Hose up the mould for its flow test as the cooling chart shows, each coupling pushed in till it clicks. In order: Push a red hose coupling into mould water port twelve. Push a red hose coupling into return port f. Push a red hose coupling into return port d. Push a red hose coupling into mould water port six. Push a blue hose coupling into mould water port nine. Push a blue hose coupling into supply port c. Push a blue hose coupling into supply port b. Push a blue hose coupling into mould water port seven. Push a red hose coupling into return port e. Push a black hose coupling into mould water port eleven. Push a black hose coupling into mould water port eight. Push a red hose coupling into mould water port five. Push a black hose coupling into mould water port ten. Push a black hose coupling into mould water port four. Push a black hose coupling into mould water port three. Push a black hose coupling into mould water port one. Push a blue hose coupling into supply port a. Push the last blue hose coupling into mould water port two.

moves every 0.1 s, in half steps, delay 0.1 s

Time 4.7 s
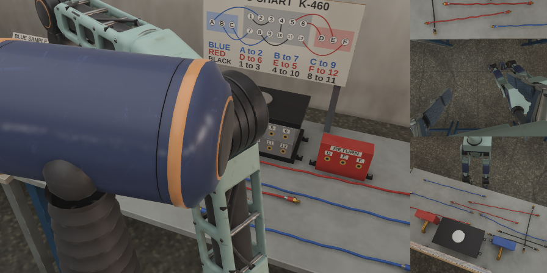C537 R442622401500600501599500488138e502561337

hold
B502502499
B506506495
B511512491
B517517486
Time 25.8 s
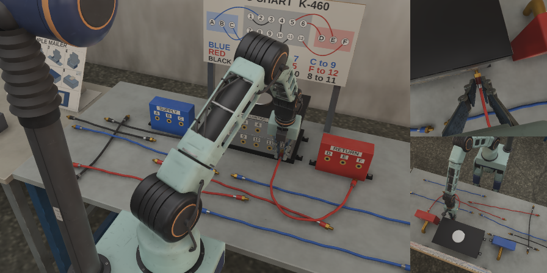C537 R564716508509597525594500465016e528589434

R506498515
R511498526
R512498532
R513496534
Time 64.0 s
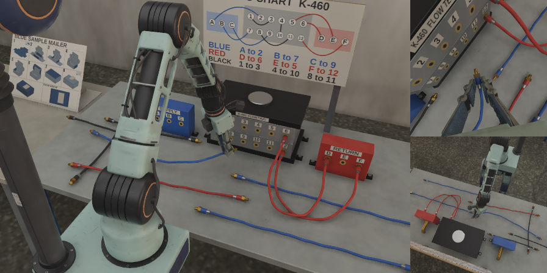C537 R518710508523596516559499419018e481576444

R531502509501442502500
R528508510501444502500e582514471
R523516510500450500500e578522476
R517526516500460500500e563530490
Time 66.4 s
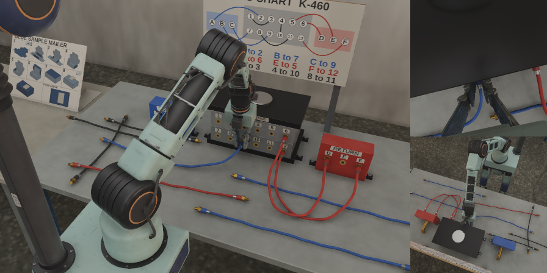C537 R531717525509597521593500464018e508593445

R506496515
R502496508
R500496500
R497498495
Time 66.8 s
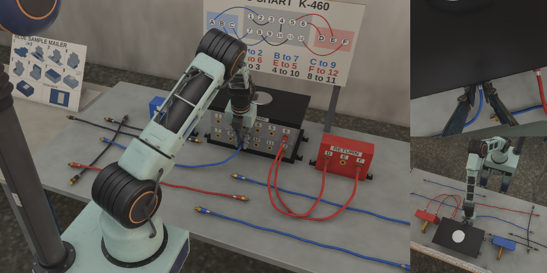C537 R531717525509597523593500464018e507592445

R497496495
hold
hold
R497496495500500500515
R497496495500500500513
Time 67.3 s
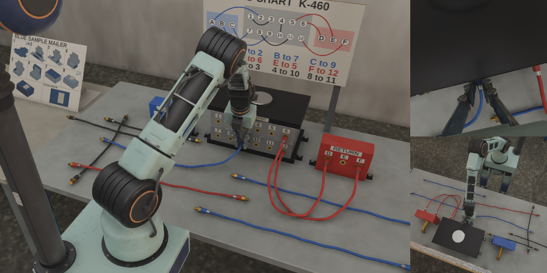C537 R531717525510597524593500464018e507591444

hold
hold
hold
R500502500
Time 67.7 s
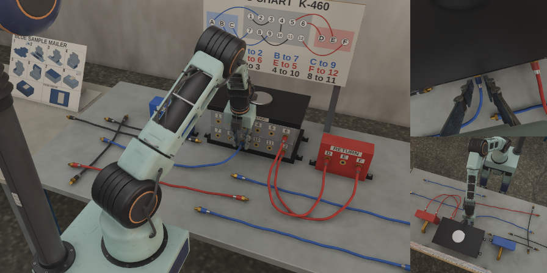C537 R530716524510597524593500464031e507591444

R497488495
R494466485
R476450483500494500500
R444448493500484500500
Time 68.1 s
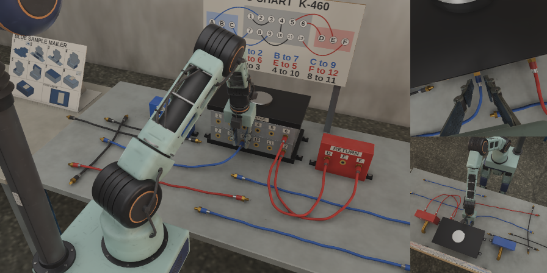C537 R529712522510596525593500464031e505586440

R415464505498474501500
R392484517498466501500
R383500522500462500500
R383504522500462500500
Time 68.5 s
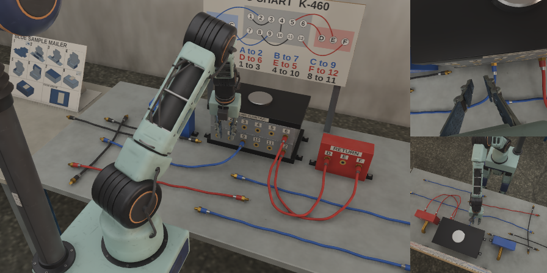C537 R510705524504597526599500485031e499581440

R383500522500462500500
R383500522500462500500e482506518
R380502521501460502500e484512522
R382504520501460502500e480514526
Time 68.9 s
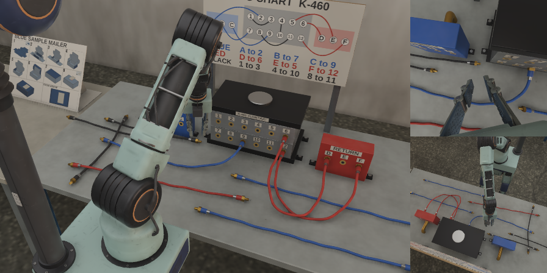C537 R484706529497596526599499514031e493582445

R383502522501462502500e477516530
R381500523501462502500e476520532
R379500524501462502500
R376502521500462500500
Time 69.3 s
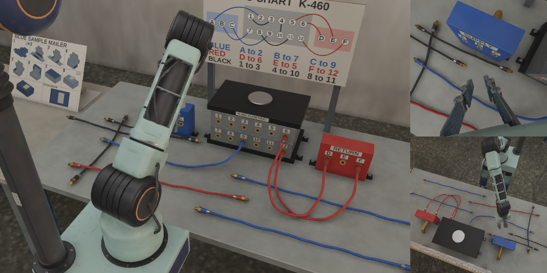C537 R458706533489596524591500542031e487586452

R380504521500462500500
R381504523501460502500
R387502524501462502500
R383502526501462502500
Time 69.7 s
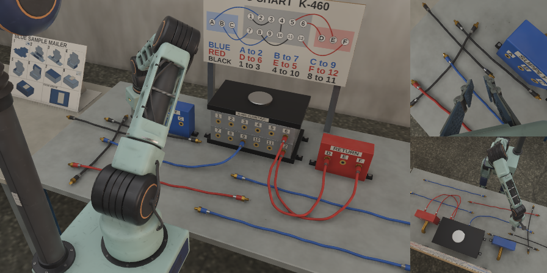C537 R432707538482596520574500567031e479594461

R385506525503462501500
R395514523503464501500
R412516516501470502500e462554531
R437518508501478502500
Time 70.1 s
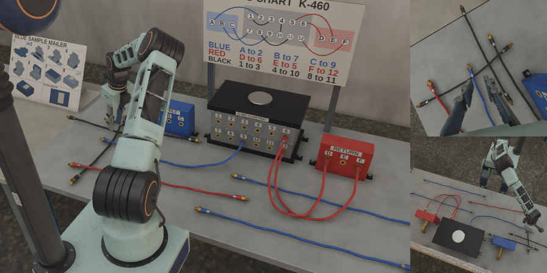C537 R409709543477596514553500585031e468606469

R462512504501486502500
R483504502
hold
hold
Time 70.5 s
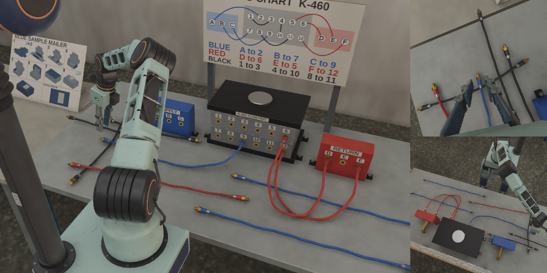C537 R402711544476596512546500589031e466609471

R500500500
hold
R499510498499502498496
R496528497498502496500
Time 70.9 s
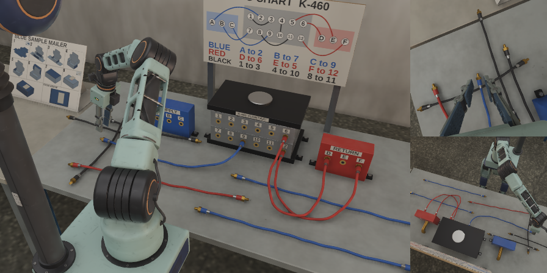C537 R402711544475596512546500589031e465609471

R496544497497504495500
R499552498499504494500
R501552497
R505548497
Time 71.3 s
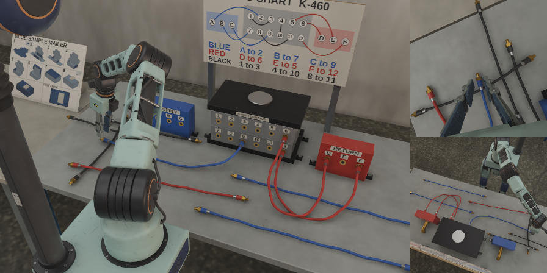C537 R401721544479597512548500588027e461614473

R509536495
R513518491
R513506491
R511502495
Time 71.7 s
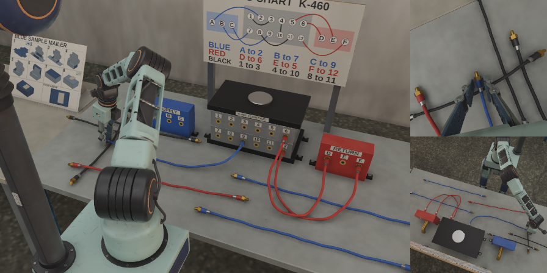C537 R403727542479597512548500588027e463615473

hold
hold
R501502502497500499473
hold
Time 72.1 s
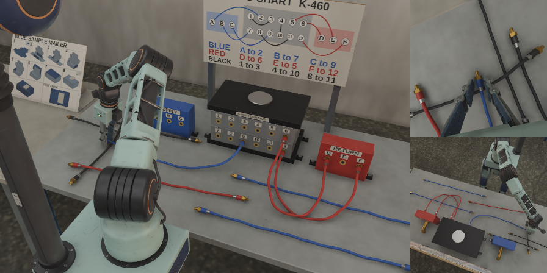C537 R404727542479597512548500588027e463616473

R500502500500500500500
hold
R499500498
hold
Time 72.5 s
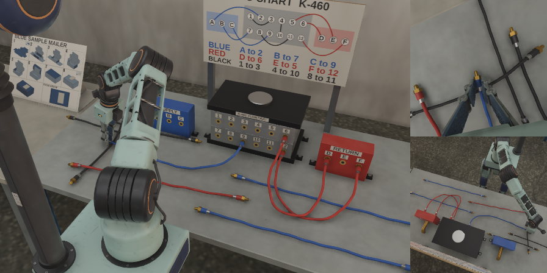C537 R404727542479597511548500588016e463616473

hold
hold
R498474501
R499444503500502500500
R516422501500512500500
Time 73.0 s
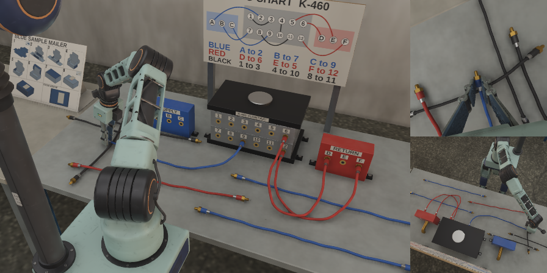C537 R404724542479597511548500588015e464612472

R538422496500522500500
R567446490501536502500e540436468
R589478486501550502500e542444467
R594498486500556500500
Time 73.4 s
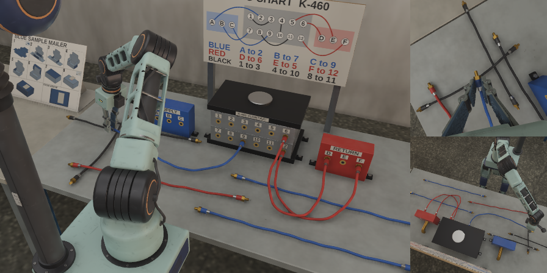C537 R414710541482597517566499575015e471598465

R588502488498556501500
R587500489500556500500
R588500488500556500500
R592498487502556499500
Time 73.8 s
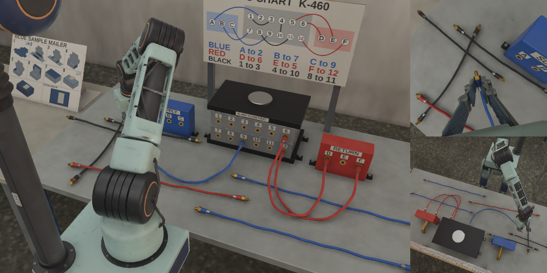C537 R434710538489597523591500541015e473589459

R594500486502556499500
R591500485500556500500
R591500485499556498500
R584502488501552497500
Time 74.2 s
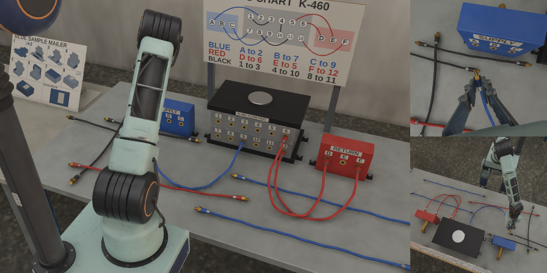C537 R454711535500596527600501499015e472583454

R571506493501548497500
R547512508502538499500
R525518523502528499500
R516516532499516498500
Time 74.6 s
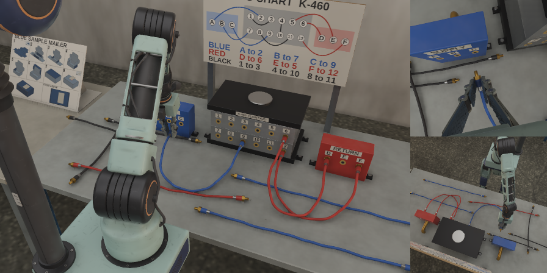C537 R467712535509596526595500467015e469584456

R514508536
R509502522
R504500507
hold
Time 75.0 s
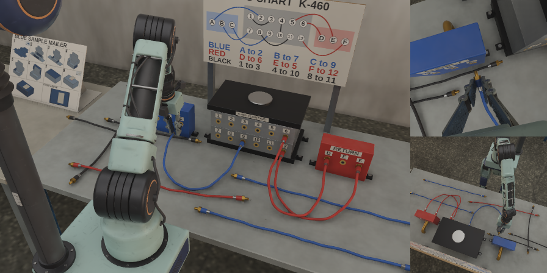C537 R469714541510596525593500463015e470588459

hold
R505498513498500501500
R509498527495500503500
R510500529
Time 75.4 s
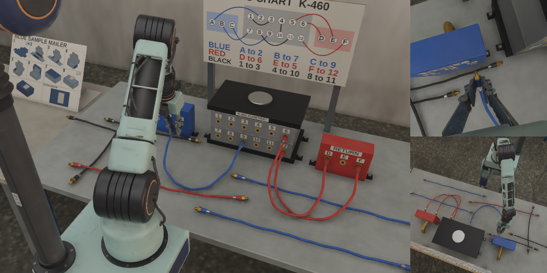C537 R470714543510596524593500463015e471590460

R508500520
R505498509
hold
R501498502
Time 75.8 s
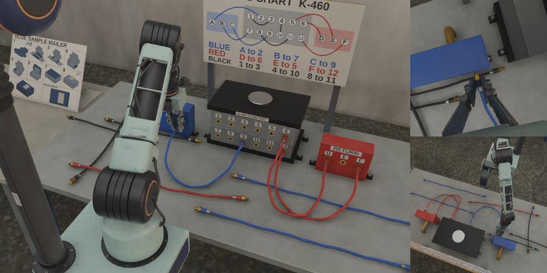C537 R471714546509597523593500463015e472593461

hold
R502498504
R504496512e509508504
R509496522
R510496529
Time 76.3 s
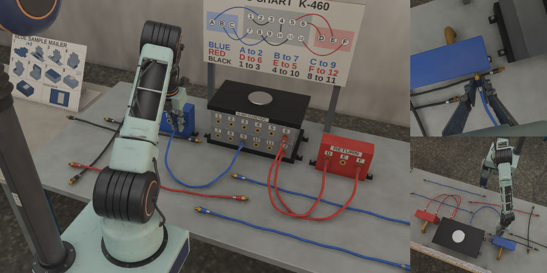C537 R471714547509597522593500463015e474594462

R511496530
R511496530
hold
R504494516
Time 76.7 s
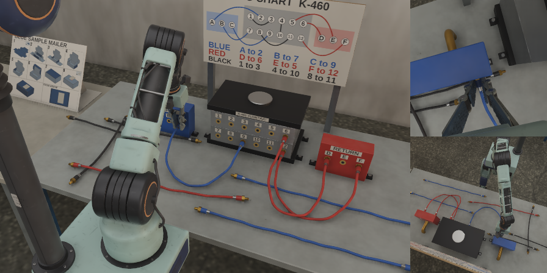C537 R472714549509597520593499463016e474597463

R502494508
R499494503
R497492499
hold
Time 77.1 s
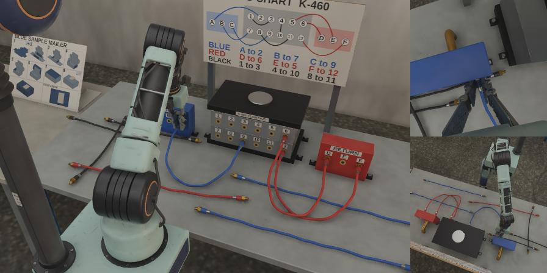C537 R472714549509597522593500463015e474595463

hold
R497492499502500499515
hold
hold
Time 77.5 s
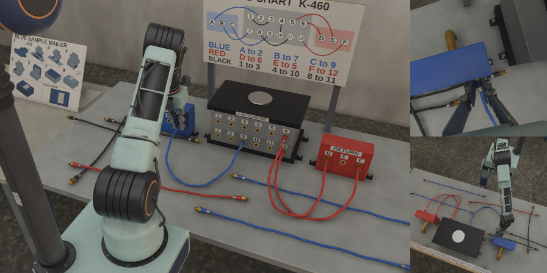C537 R472713549509597523593500463021e474594462

R501504497
R502500499
R499478494
R496452488
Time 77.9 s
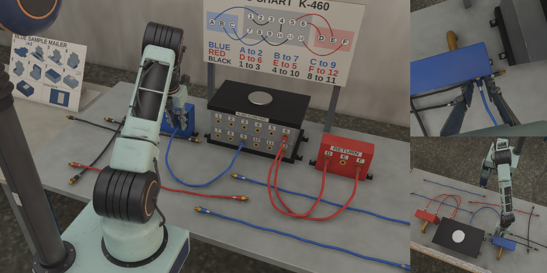C537 R472713549510597523593500463031e473593461

R497422481500498500500
R504410469500492500500
R527432457500474500500
R550466448500456500500
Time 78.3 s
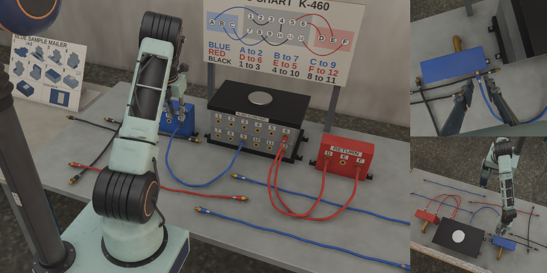C537 R472696544509597525595500468031e476581451

R561492444498448501500
R560500442498446501500
R560500442500444500500
R563500443501446502500
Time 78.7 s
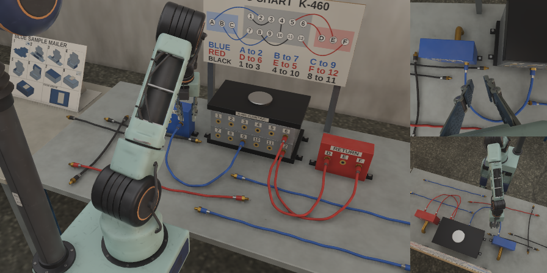C537 R485694531499597526600499506031e492576440

R564500445501446502500e587510446
R564502445498444501500
R567502446498444501500
R568502445501444502500
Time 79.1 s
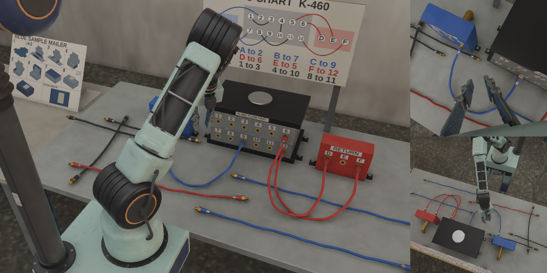C537 R499694519488596524589500546031e509579428

R567504443501446502500
R566506441500446500500
R568516440500446500500
R566528441498448501500
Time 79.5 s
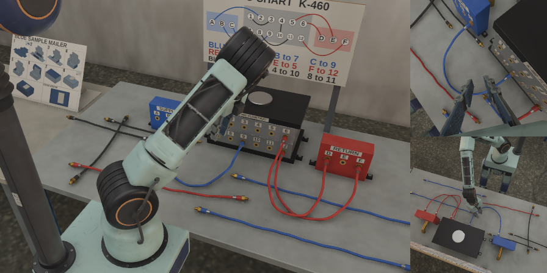C537 R514695506479596518563499578031e523585417

R563552447498458501500
R556572456500468500500
R541566466500480500500
R524544476500488500500e525534492
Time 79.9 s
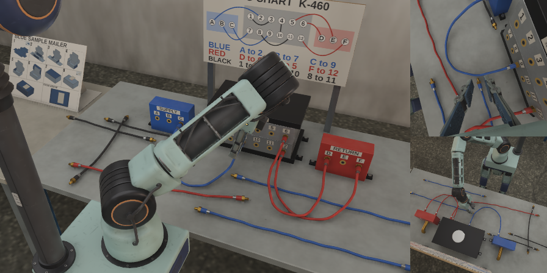C537 R527707495474596511538500593031e532596413

R511522487
R504508495499498498500
hold
hold
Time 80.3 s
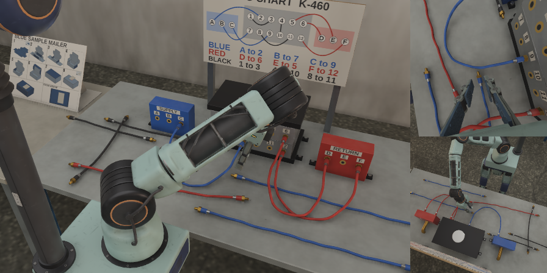C537 R529711493474596509534500594031e534598413

R504520498500502500500
R507542496501504502500
R505558497
R503560496501504502500
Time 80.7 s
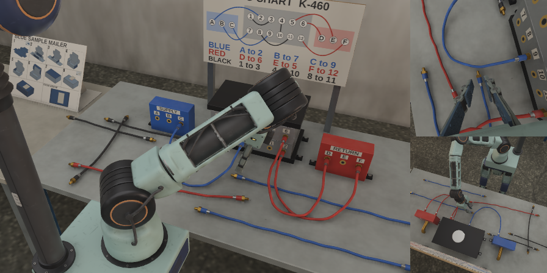C537 R530717492473596510536500593031e536603414

R501552497
R500536500
R499520498
hold
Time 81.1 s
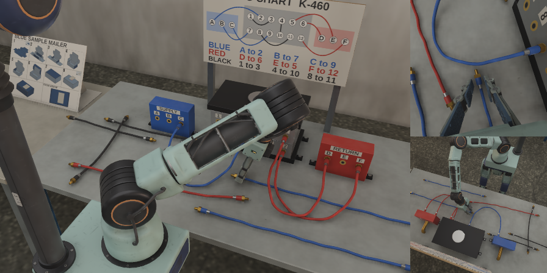C537 R530727492473596510537500593031e538607415

hold
hold
R500502500500500500490
R500502500500500500490
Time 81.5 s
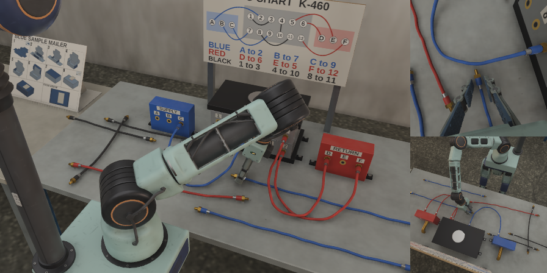C537 R530727492473596511537500593029e538607415

R500502500500500500490
R500502500500500500479
hold
hold
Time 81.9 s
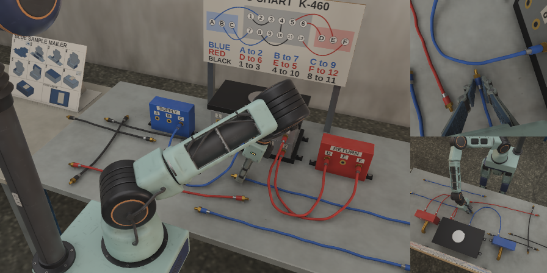C537 R530727492473596511537500593018e538607415

hold
hold
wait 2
R504476495
R512448492
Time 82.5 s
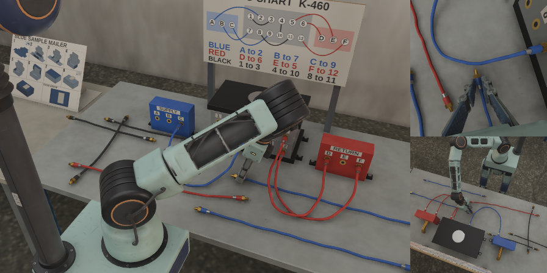C537 R530725492473596511537500593018e537606414

R511414495
R499396498
R468400512498502501500
R434420525498504501500e466450504
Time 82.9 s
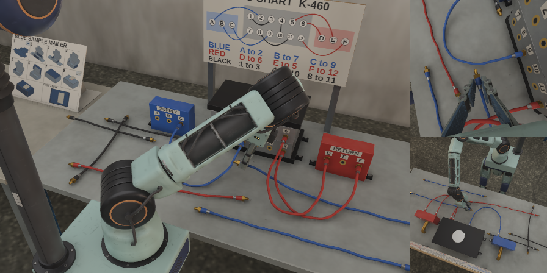C537 R529705492473596511538500593018e532594410

R407452539498506501500e466462522
R396482542500508500500e466472538
R388496544500508500500
R384496541500508500500
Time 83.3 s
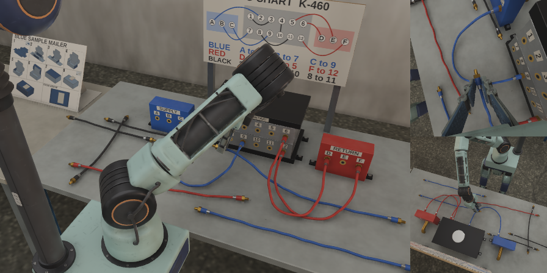C537 R507699501474596512543500590018e524587417

R381498541500510500500
R384500541501510502500
R383496544501508502500
R383488544500508500500
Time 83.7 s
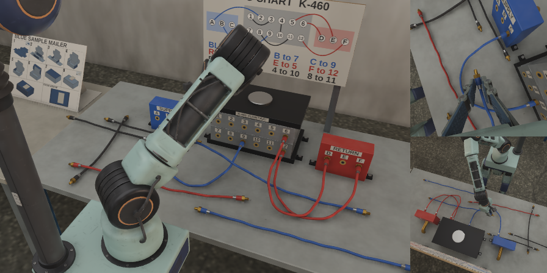C537 R482699510475596514549500587018e513583429

R382488545500510500500
R383492544502510499500e441496551
R385494543503508501500e441502551
R388492544501508502500e435504549
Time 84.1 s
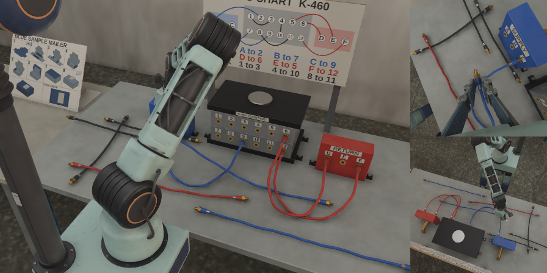C537 R457697519476596515555500584018e500582441

R386492545500508500500e431506549
R387494542502510499500
R386496541503510501500
R382498538503508501500
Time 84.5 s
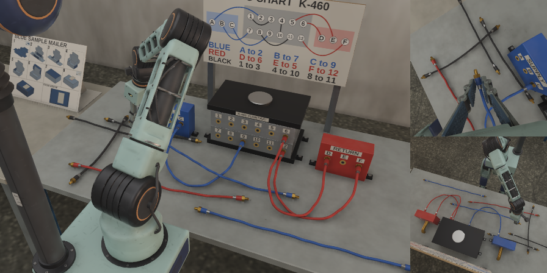C537 R431696529477596517561500580018e484584452

R381498536500508500500
R381496536500510500500
R382496538503510501500
R389498539503510501500
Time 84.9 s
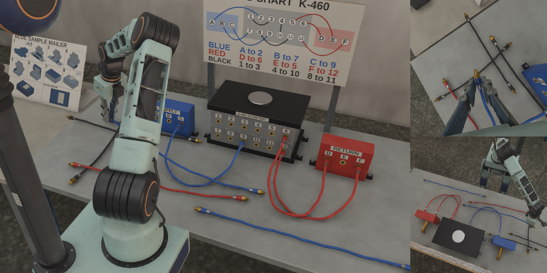C537 R405695537479596518566500575018e465590460

R409500538502518499500
R444504535502530499500
R517508520503542501500e485496497
R589514502501550502500
